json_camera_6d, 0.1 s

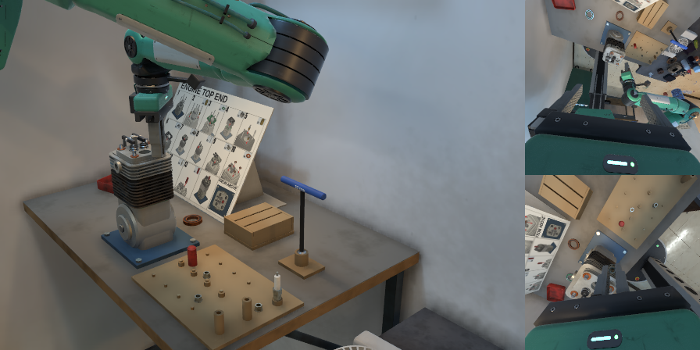R -209 -52 1127, 1 93 38, -9 38 -92, 11. L -168 -445 1242, -27 95 -13, 79 14 -60, 110. Base. Camera 610, -1 -93 -38
{"right": {"position": [-0.209, -0.052, 1.127], "rotation": [0.996, 0.024, -0.089, -0.092, 0.376, -0.922], "gripper": 0.011}, "left": {"position": [-0.168, -0.445, 1.242], "rotation": [0.554, 0.266, 0.789, 0.788, 0.137, -0.600], "gripper": 0.110}, "base": [0.000, 0.000, 0.000]}

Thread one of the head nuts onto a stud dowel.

{"right": {"position": [-0.213, -0.082, 1.158], "rotation": [0.995, 0.027, -0.092, -0.096, 0.376, -0.922], "gripper": 0.009}, "left": {"position": [-0.168, -0.445, 1.241], "rotation": [0.554, 0.265, 0.789, 0.788, 0.137, -0.600], "gripper": 0.110}, "base": [0.000, 0.000, 0.000]}
